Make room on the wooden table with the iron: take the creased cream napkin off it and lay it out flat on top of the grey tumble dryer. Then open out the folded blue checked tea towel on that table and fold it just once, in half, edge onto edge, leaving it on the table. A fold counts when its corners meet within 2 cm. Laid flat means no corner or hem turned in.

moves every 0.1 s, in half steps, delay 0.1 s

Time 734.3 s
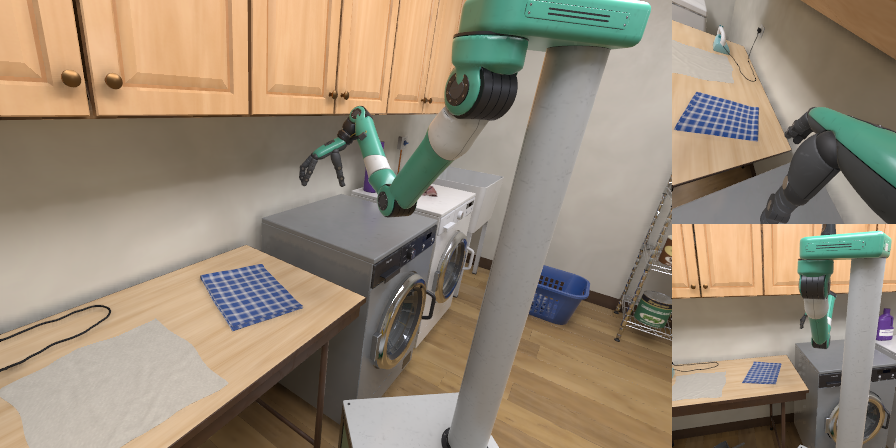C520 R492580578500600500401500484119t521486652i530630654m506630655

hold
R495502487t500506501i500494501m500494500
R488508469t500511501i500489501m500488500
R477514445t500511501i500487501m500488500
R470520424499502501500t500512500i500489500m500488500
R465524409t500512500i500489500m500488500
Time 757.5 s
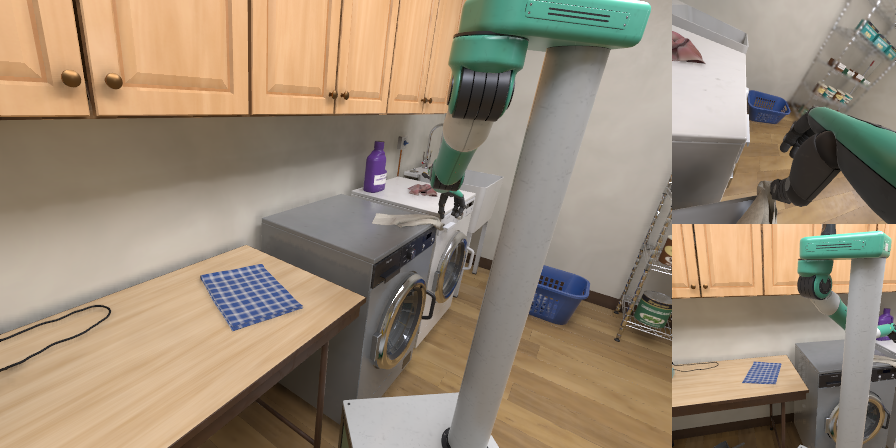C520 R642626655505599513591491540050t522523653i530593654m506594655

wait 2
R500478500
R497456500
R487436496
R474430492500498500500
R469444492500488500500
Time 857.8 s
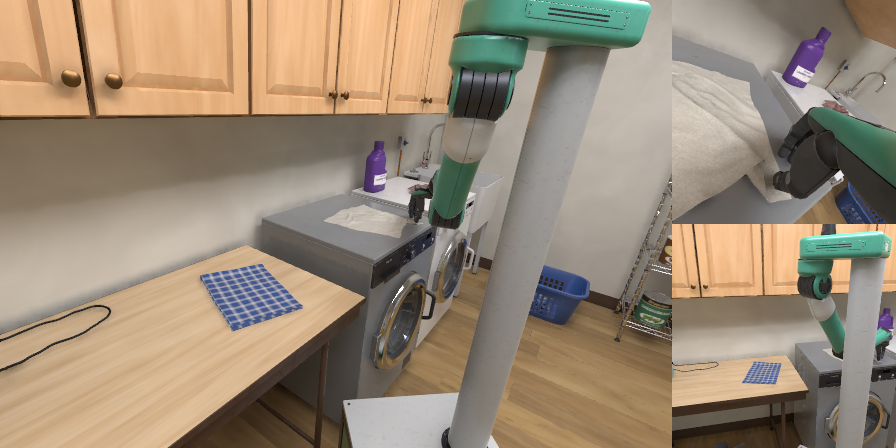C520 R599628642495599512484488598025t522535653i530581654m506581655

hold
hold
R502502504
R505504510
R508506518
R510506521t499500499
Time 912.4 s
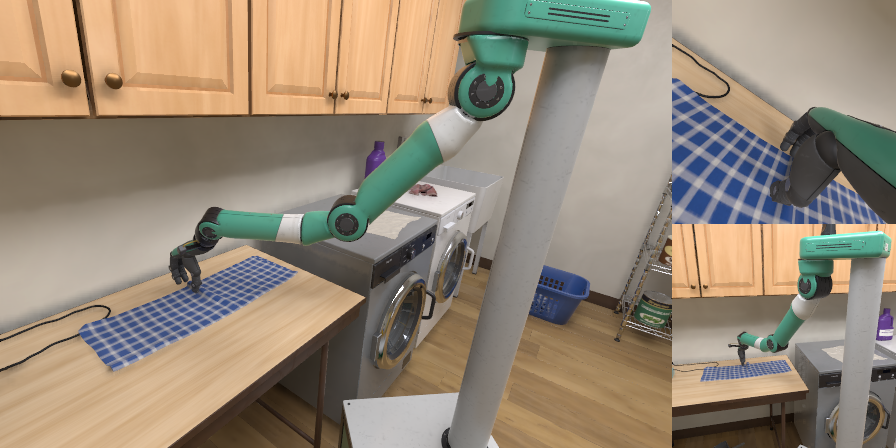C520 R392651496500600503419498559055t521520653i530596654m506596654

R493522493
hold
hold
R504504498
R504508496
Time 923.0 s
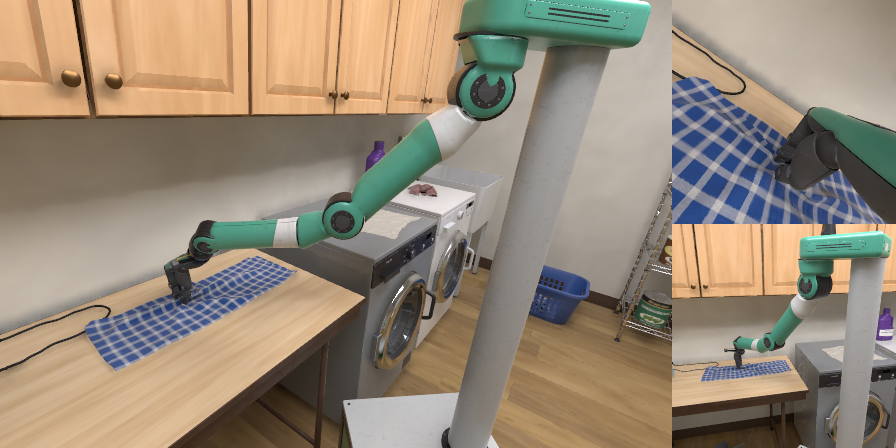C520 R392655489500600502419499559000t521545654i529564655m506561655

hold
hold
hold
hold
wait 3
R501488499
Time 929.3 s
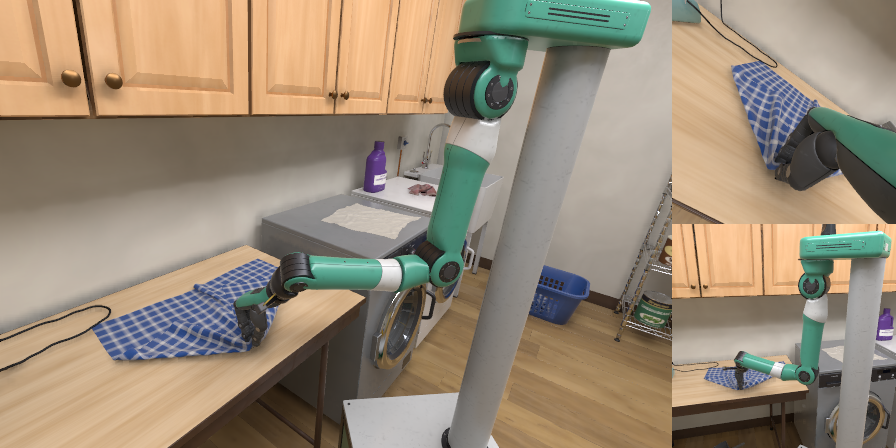C520 R455653443500600502419499559000t522545654i529563655m509561655

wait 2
Rt503531487i499479491m498491494
Rt501513495i500497498m497504498
Rt500490499i500517500m498518500
Rt500482500i500524500m499526502
Rt500478501i500525499m499521501
Rt500488501i500513500m499512500
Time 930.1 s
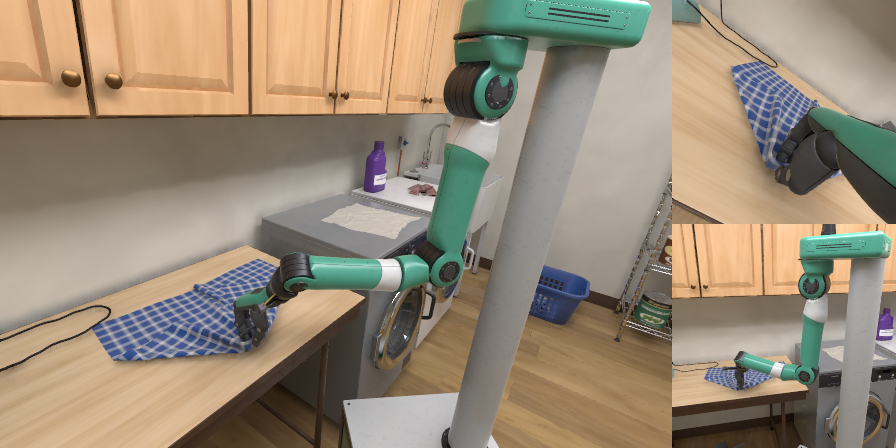C520 R455653443500600502419499559026t522534653i530581655m506581655

hold
Ri500499500
Rt500501500
hold
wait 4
R500480500
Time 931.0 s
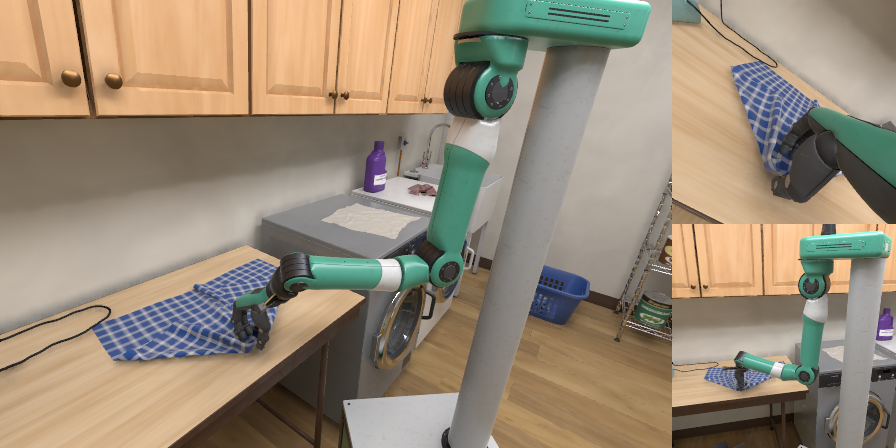C520 R455653443500600502419499559040t522528654i530588655m505589655

R500458500
R497440500
R490432502
R472438506500506500500
R454452511499514499500
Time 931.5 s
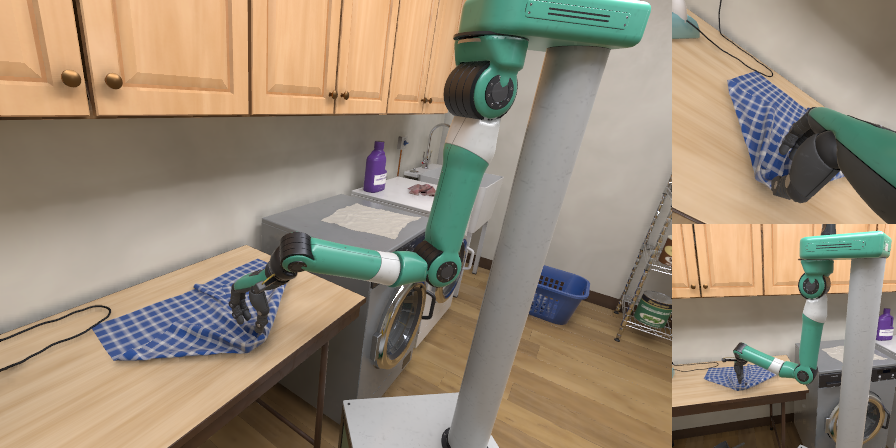C520 R452637444499600502420498560040t522528654i530588655m505589655

R431470515499520499500
R416484517500526500500
R410492520500528500500
R409494521500528500500
R407496520500526500500
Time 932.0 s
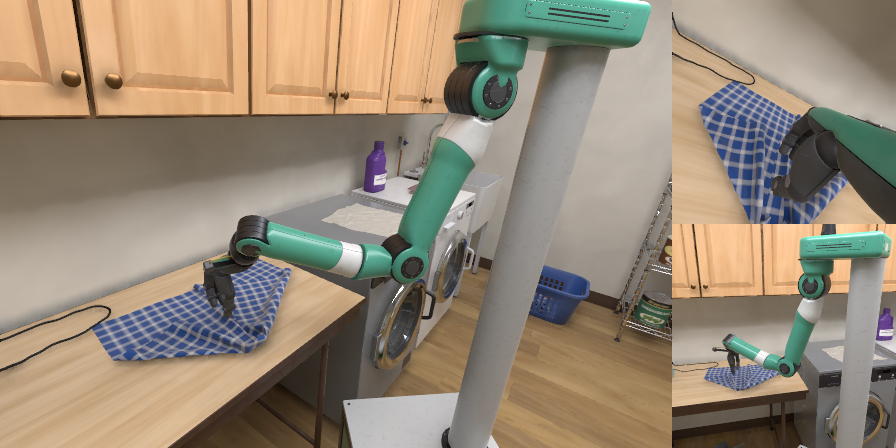C520 R430633449501600500437500578040t522528654i530588655m505589655

R409496518500526503500
R411494518500526503500
R417494518499524501500
R434496515500520503500
R455498510501512501500
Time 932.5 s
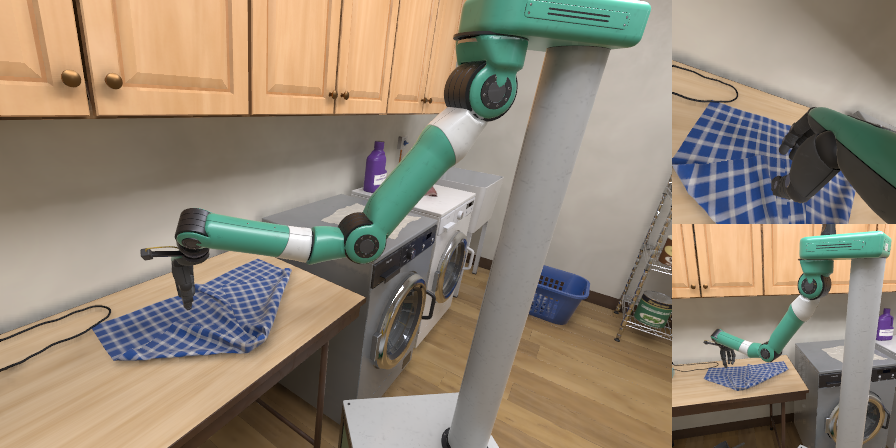C520 R407632455501600500457501590040t522528654i530588655m505589655

R479498505501506501500
hold
hold
hold
R500502500499492501500t500498500i500502500m500502500
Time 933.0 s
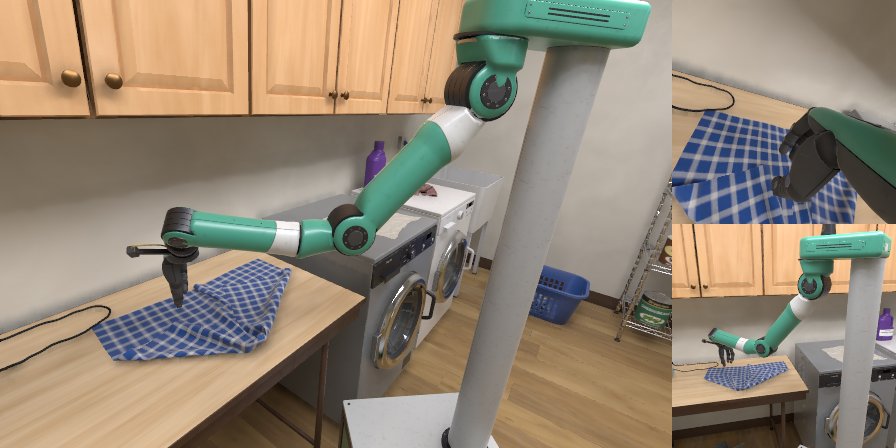C520 R404631455500600500459500591040t522528654i530588655m505589655

R500504500499482501500t500492500i500508500m500507500
R501506501500474500500m500507500
R501508501500470500500
R501508501500468500500
R501508501501466501500
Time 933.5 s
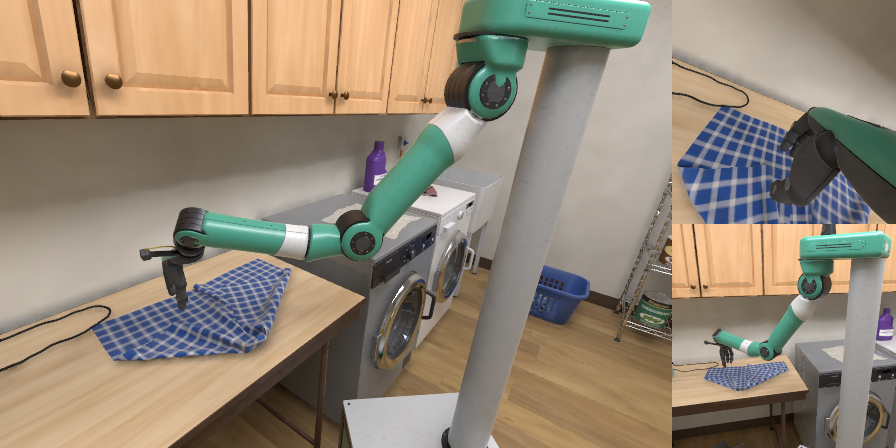C520 R404633456500600500438500579055t521520654i530596655m505596655

R501506501500466503500
R503506503499466501500
R503508503500466500500
R501508501500466500500
R500506503499466501500
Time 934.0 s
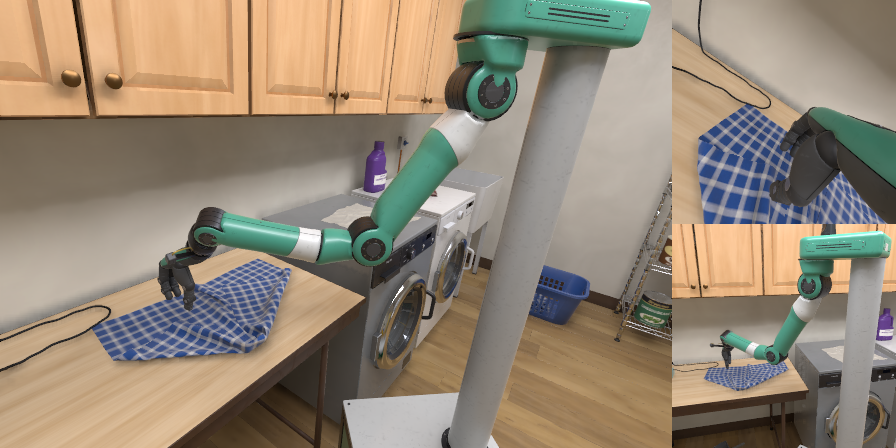C520 R405635456500600501416500554055t521520654i530596655m505596655

R500506503499466501500
R503508503500466500500
R501506501500466500500
R501506501499466501500
R503508503499466501500
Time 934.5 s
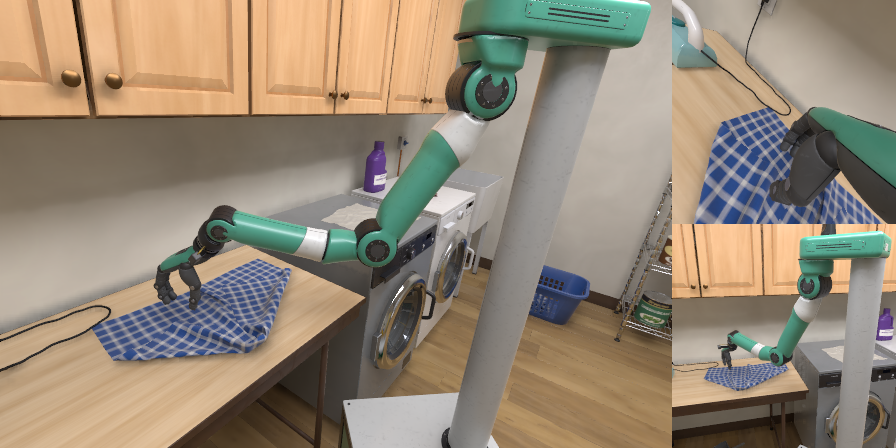C520 R405637457499600500403499523055t521520654i530596655m505596655

R503508503499468501500
R501506501500468500500
R500506503500466500500
R500506503499466501500
R503508503500466500500
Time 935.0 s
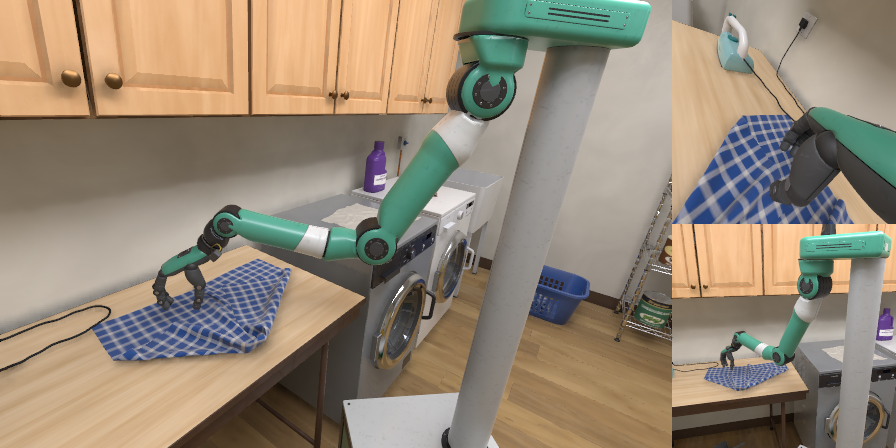C520 R406639457498600500401498490055t521520654i530596655m505596655

R501508501500466500500
R500506503500466500500
R503506503500466500500
R501506501500466500500
R501508501500466500500
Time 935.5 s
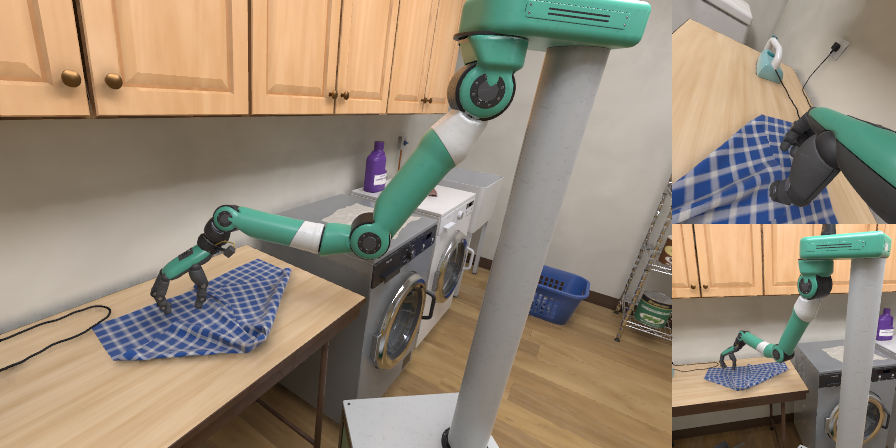C520 R406641458498600500409498458055t521520654i530596655m505596655

R501508501500466500500
R502506504500466500500
R503506503500466500500
R501506501499466501500
R501508501499468499500
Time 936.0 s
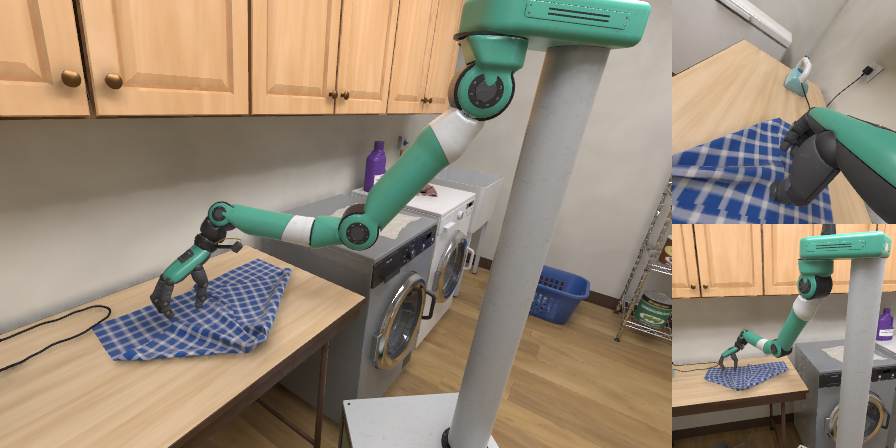C520 R407643458497600499428497430055t521520654i530596655m505596655

R500506503500470500500
R501504501500474500500
R501504501500482500500
R499502501500492500500
hold
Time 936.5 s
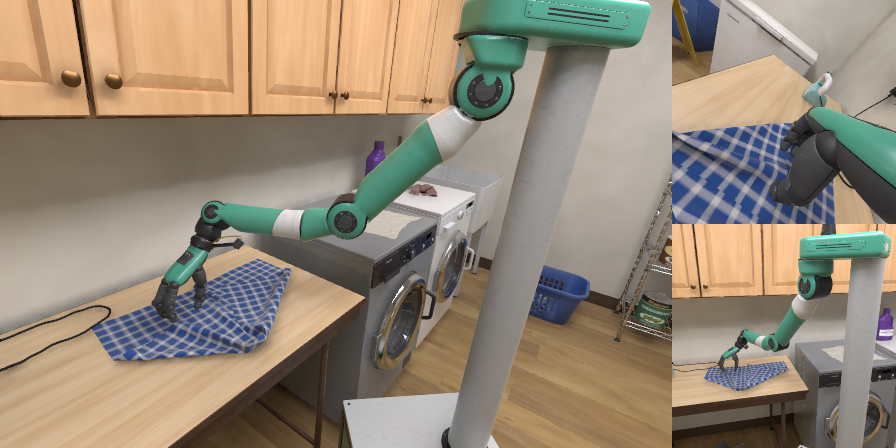C520 R407645458497600499444497417055t521520654i530596655m505596655

R500498500
hold
R500502500t500499500i500501500m500501500
R503516503501502499500t500496500i500504500m500504500
R506528505
R506536505501504499500
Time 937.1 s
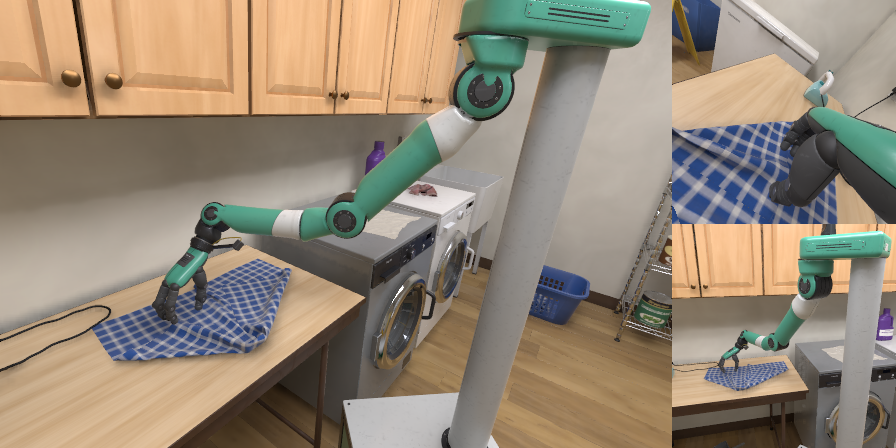C520 R407648459498600499443498418061t521517654i530599655m505599655

R506536505
R504528504501502501500
R503518503
R501514501500502500500
R500512500
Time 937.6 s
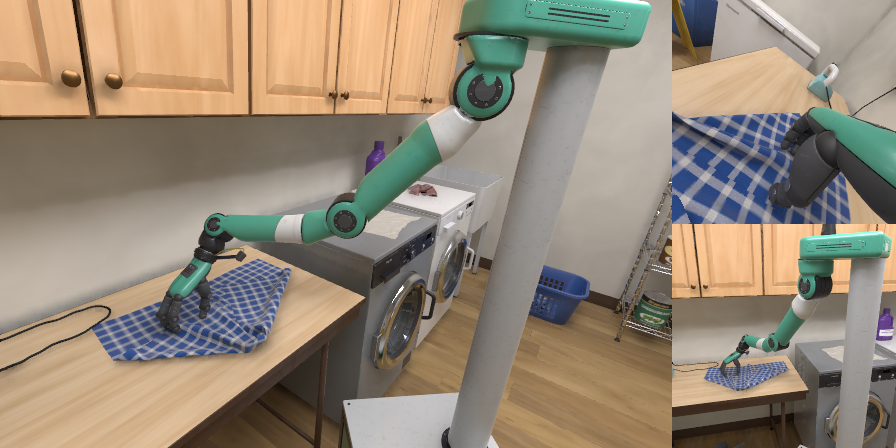C520 R408655460498600500441499419063t521516654i530600655m505600655

hold
R500502500
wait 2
Rt500506500i500495500m500495500
hold
Ri500495500m500495500
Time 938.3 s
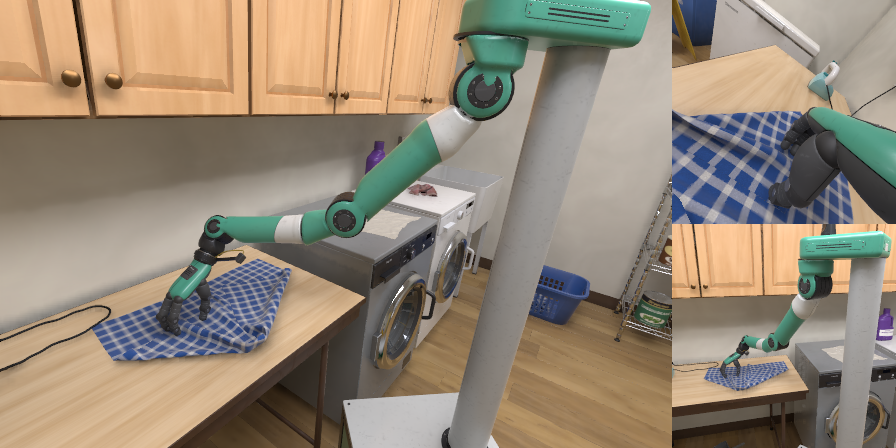C520 R408656460498600500441499419059t521518654i530598655m505598655

Rt500505500i500495500m500495500
R500500500497500500500i500495500m500495500
Rt500505500i500495500m500494500
R500502500497500500500t500505500i500495500m500494500
Rt500505500i500495500m500494500
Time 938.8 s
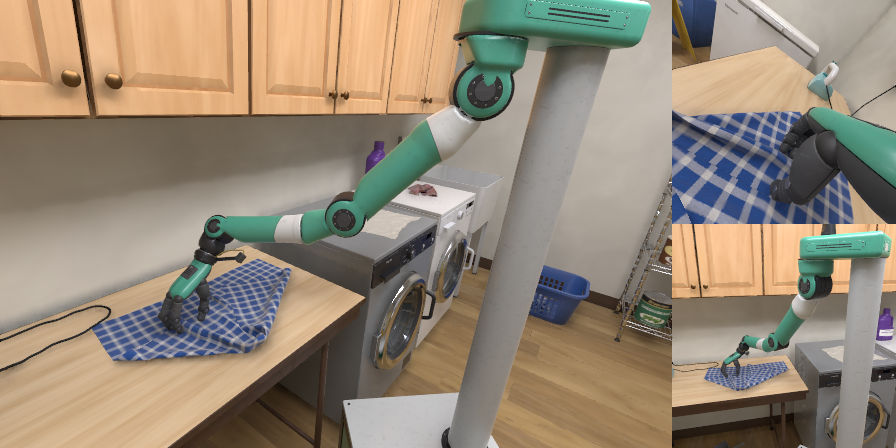C520 R408656460498600499441498419046t521523654i530590655m505589655

R500502500t500506500i500495500m500494500
R500502500497500500500t500507499i500495500m500494500
Rt500507499i500495500m500494500
Rt500506500i500495500m500494500
R501502499497500503500t500505500i500495500m500494500
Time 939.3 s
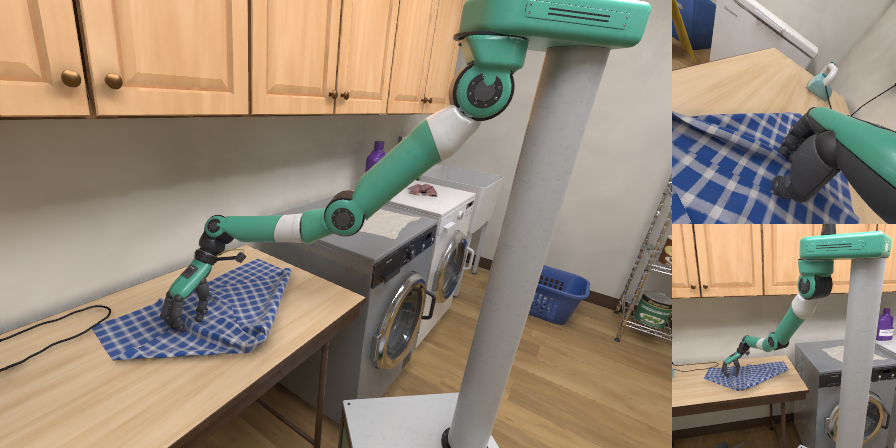C520 R408656460499600498441497419030t521530653i530582655m505580655

Rt500505500i500495500m500494500
R501502499496500502500t500506500i500495500m500494500
Rt500506500i500495500m500494500
R500504500499500501500t500506500i500495500m500494500
Rt500507500i500494500m500494500
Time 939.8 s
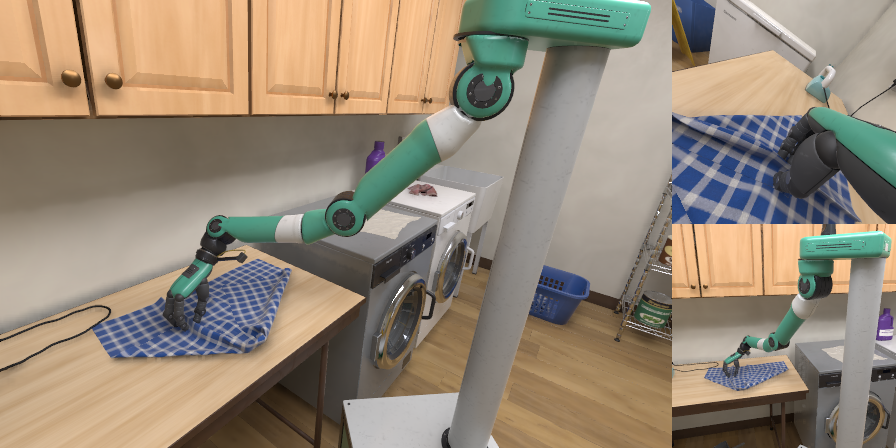C520 R408656460497600496441495419016t521536654i530574655m505571655

R503504500499500501500t500507500i500494500m500494500
Rt500507499i500494499m500494499
R501504499t500508499i500494499m500494499
Rt501507499i500494500
Rt501502499
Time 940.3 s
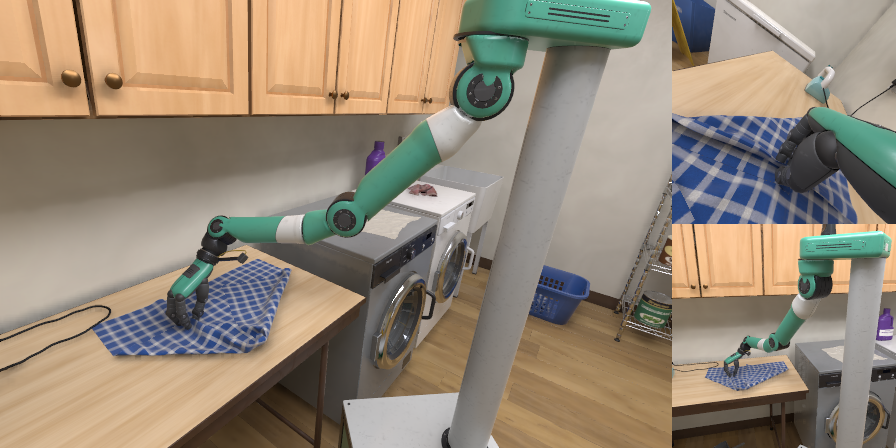C520 R408656460496600496441494419003t521542654i530567655m505564655

Ri500494499m501498499
Rt502516495i500491496m501494497
Rt503529491i499485493m501490495
Rt504538485i499479489m501487493
hold
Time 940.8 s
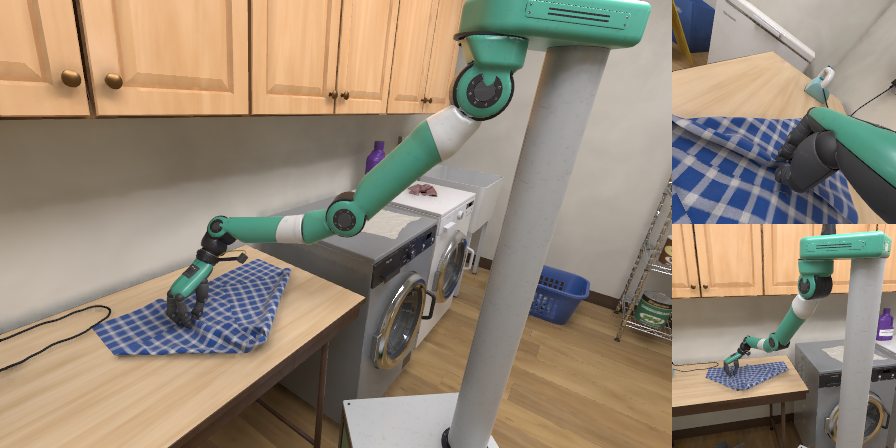C520 R408656460496600495441494419000t521545653i530564655m505563655

R501502501
R503494500
R501482499
R500472494
R500466492
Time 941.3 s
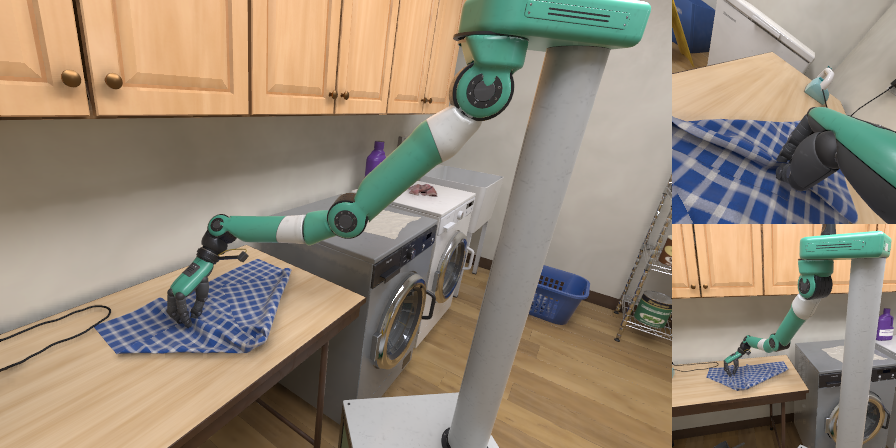C520 R408653460496600495441494419000t520546653i527565655m505561654

R501464490
R501462487
R501464487
R501470487
R500482492
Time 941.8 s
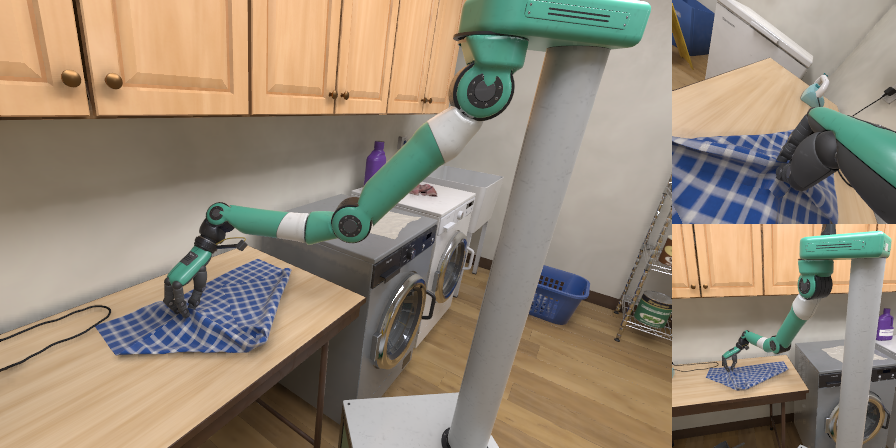C520 R408643457496600495441494419000t520546653i527565655m505561654

R500494497
hold
hold
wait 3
R499514504
R499528510
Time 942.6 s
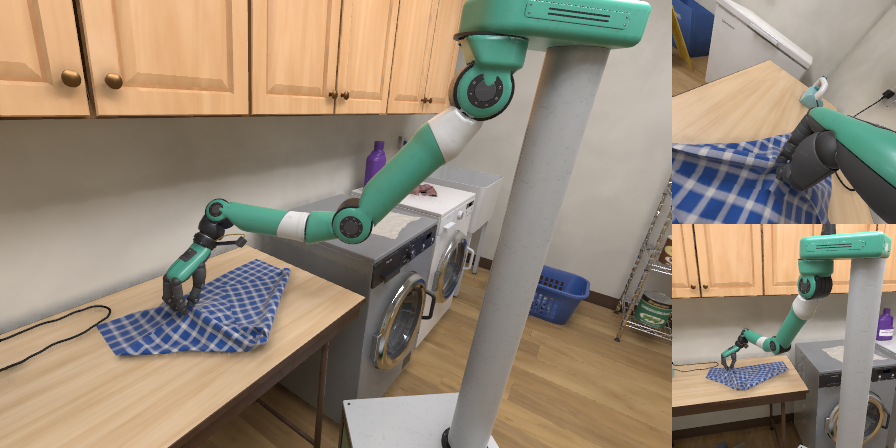C520 R408642456496600495441494419000t520546653i527565655m505561654

R499532513
R499532513
R499532510
R499528507
R500516506
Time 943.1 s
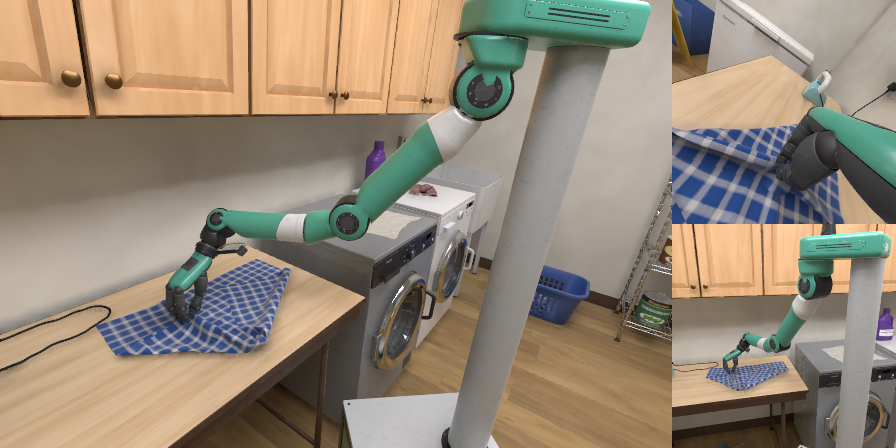C520 R408651459496600495441494419000t520546653i527565655m505561654

hold
hold
hold
Rt505533486i501478490
Rt504523491i502487494m501497497
Rt502502498i501505499m501512500
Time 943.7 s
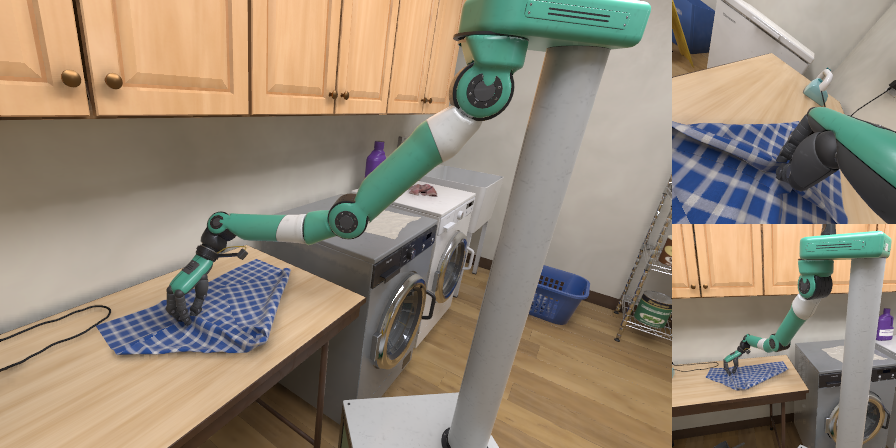C520 R408652460496600495441494419000t521547653i530564655m505561654

Rt501487500i499517501m501515499
Rt501483500i499519500m501520500
Rt500484501i500515500
Rt500494501i500506500m500507501
Ri500501500
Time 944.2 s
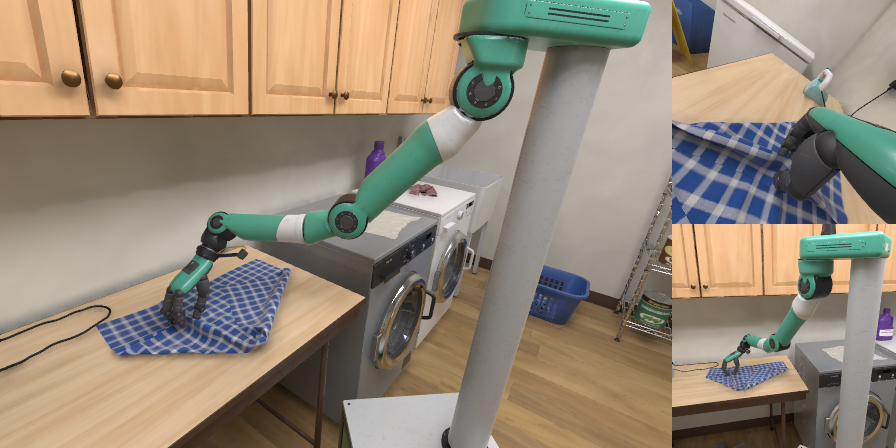C520 R408652460496600495441494419030t522532653i530584654m506583654

hold
Ri500499500
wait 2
R501492499501500499500
R503486497
R504484498501500496500
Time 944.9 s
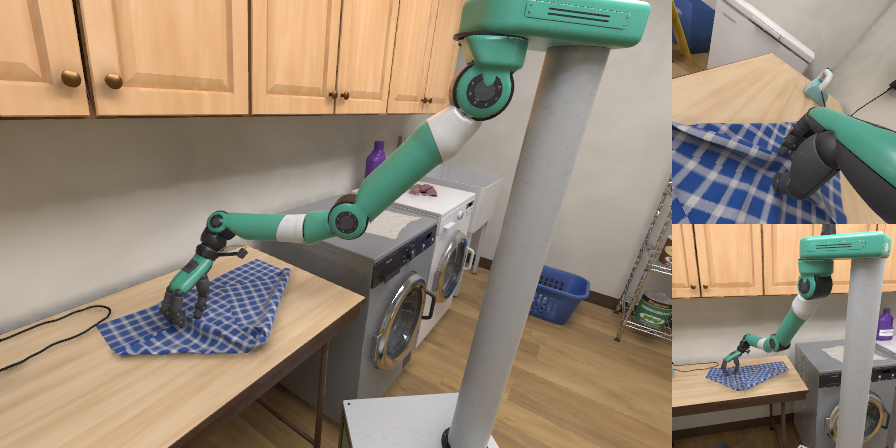C520 R408651459497600496441495419030t522532654i530583655m506583655

R504488498
R501492499
hold
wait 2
Rt500506500i500495500m500495500
hold
